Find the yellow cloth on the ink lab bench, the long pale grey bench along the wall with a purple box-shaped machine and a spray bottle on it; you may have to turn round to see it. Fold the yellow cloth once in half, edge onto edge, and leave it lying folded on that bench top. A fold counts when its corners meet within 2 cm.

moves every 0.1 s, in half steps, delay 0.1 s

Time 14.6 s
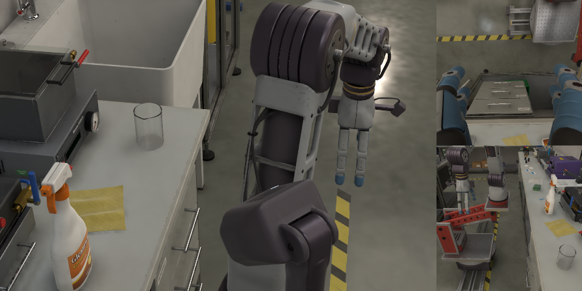C535 R564716543500600500482500402126t518426647i518574647m482574647r482426647e525614466

hold
R487502501500490500500t500504500i500496500m500496500r500504500
R464506503500472500500t500507500i500493500m500493500r500507500
R440510506500448500500t500510500i500490500m500490500r500510500
R422512508500428500500t500510500i500490500m500490500r500510500
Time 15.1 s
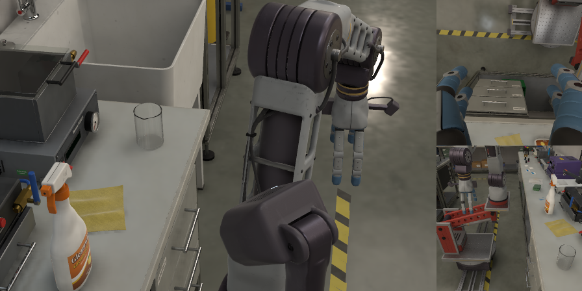C535 R559717544500600500495500400120t518432647i518568647m482568647r482432647e524614466

R408516509500414500500t500509500i500490500m500490500r500510500
R399516512500410500500t500507500i500489500m500489500r500511500
R394518512499410502500t500505500i500489500m500489500r500511500
R392518512501410503500t500505500i500489500m500489500r500511500
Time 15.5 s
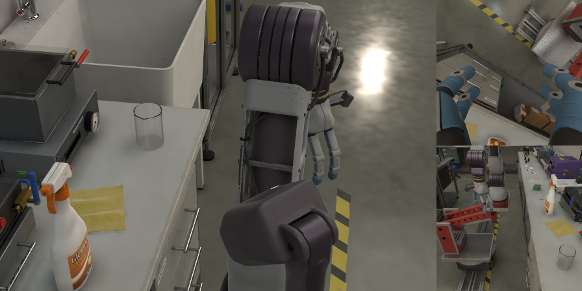C535 R540720546501600500552499414097t518443647i518555647m482555647r482445647e520613465

R393518510501410503500t500506500i500489500m500489500r500511500
R393518510502412501500t500507500i500489500m500489500r500511500
R392518512499412502500t500508500i500489500m500489500r500511500
R392518512499412502500t500509500i500489500m500489500r500511500
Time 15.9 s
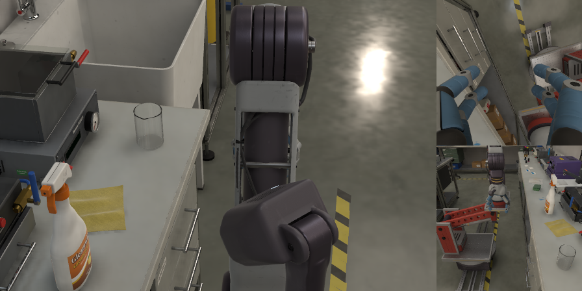C535 R519724548501600500592499461076t518450647i518543647m482543647r482457647e515613466

R392518512499410502500t500509500i500495500m500495500r500505500
R392518512501410503500t500509500i500495500m500495500r500505500
R394518512501410503500t500509500
R394516512501412503500t500505500
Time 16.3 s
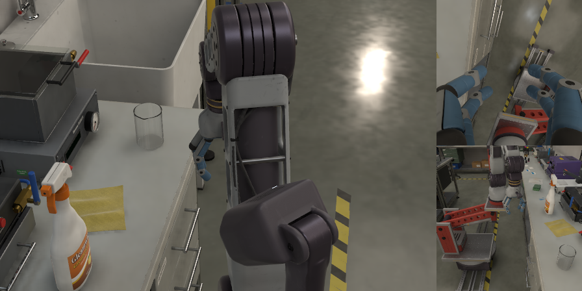C535 R497727551501600500597499523057t518461647i518535647m482535647r482465647e510615470

R392518512499412502500t500501499
R392518512499410502500t500505499i500492498m500492498r500508498
R392518512499410502500t500502500i500500499m500500499r500500499
R392518512501410503500i500501500m500501500r500499500
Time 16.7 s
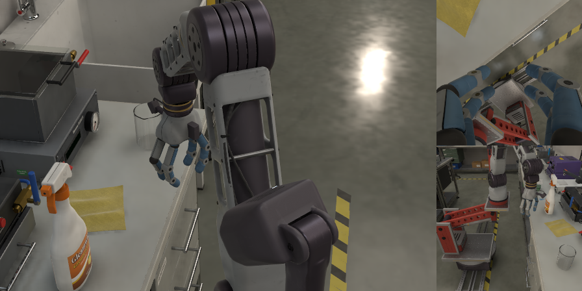C535 R475731553500600500565500576047t518466646i518530646m482530646r482470646e503617477

R392518512502410501500
R394518512502412501500
R392518512499422502500
R392518512499438502500
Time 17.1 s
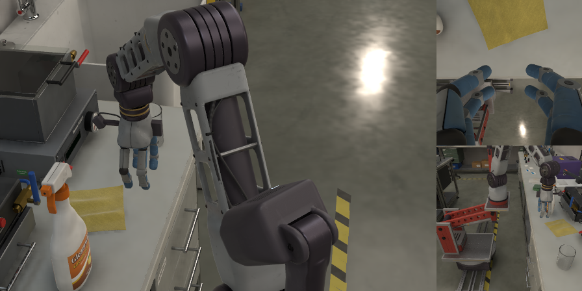C535 R453735555501600500508500600050t518467647i518533647m482533647r482467647e493621483

R397518511499462502500
R404516510500484500500
R417514508
R431510507
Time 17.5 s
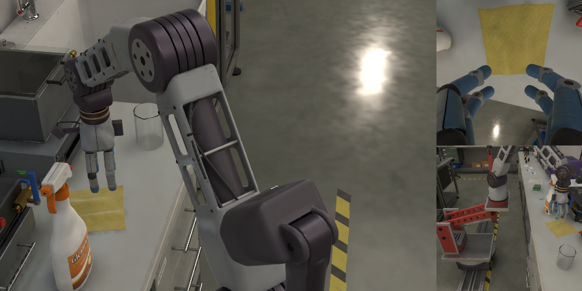C535 R433738558501600500485501599050t518467647i518533647m482533647r482467647e481628490

R455506506501500503500
hold
hold
hold
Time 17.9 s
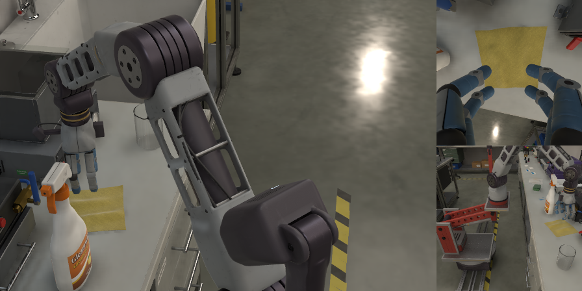C535 R425739559500600500485500599050t518467647i518533647m482533647r482467647e476631492

R504526506
R509552510
R513570510
R515568506
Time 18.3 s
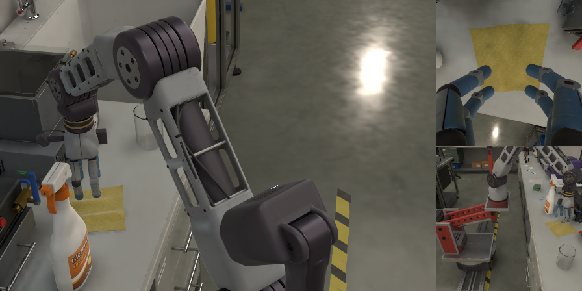C535 R426746560500600500485500599050t518467647i518533647m482533647r482467647e475633494

R514564503
R512554503
R506538500
R503528499
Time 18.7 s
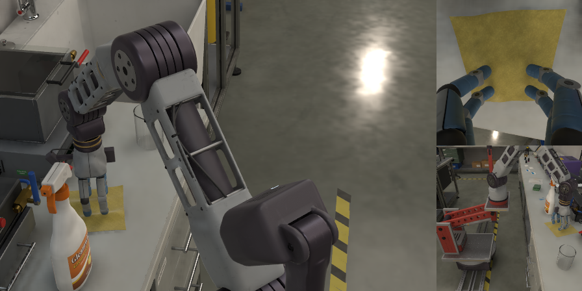C535 R429758560500600500485500599050t518467647i518533647m482533647r482467647e473637499

R500518500
R500514500
R500514500
R500516500
Ri500501500
Rt500501500m500502501
Ri500502501
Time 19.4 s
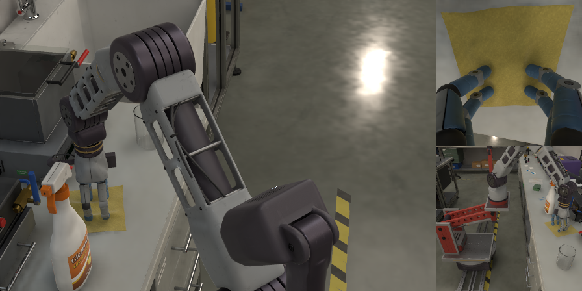C535 R429760561500600500485500599049t518466647i518532646m482532646r482466646e472638500

Rr500501501
hold
R503514499500502500500i500503501
R507508498500504500500t500501500m500503501r500502501
R514504497500508500500
R522504498498514499500
R529506498498518499500
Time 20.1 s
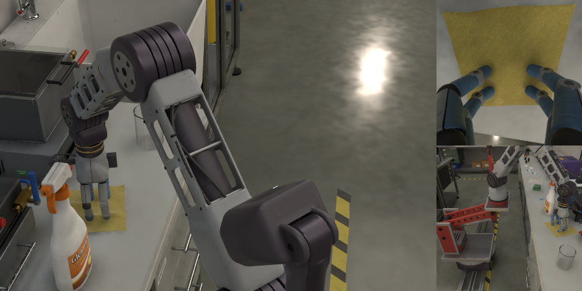C535 R430760560500600501487499599050t518467647i518534647m482534647r482468647e473638500

R535506499500520500500r500499501
R536506497500520500500
R532506495498520499500r500498500
R527506498498516499500m500499500
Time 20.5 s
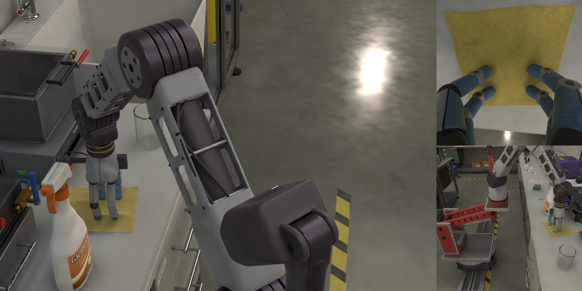C535 R436760560500600501500499600051t518467647i518534647m482534647r482469647e476636500

R522506498500512500500i500499500r500497500
R516506498500508500500
hold
Rr500498501
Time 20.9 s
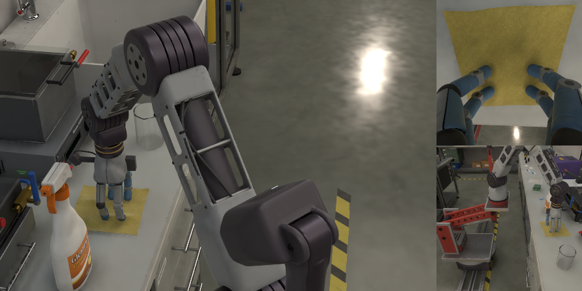C535 R440760560500600501509499600051t518467647i518534647m482534647r482468646e478635499

Rm500499500
Ri500499500
R500504500
R500496500
R501484498t500502500i500498500m500498500r500501500
R495468491t500506500i500495500m500495500r500506500
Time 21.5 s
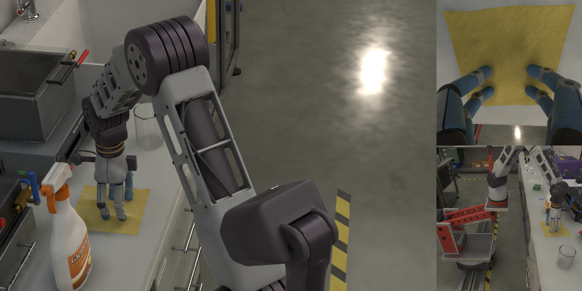C535 R440760560500600500510500600050t518467647i518533647m482533647r482467647e478635499

R490456481t500509500i500491500m500492500r500510500
R481452467t500511500i500489500m500489500r500512500
R474454456t500505500i500489500m500489500r500507500
R470462450t500505500i500494500m500494500r500506500
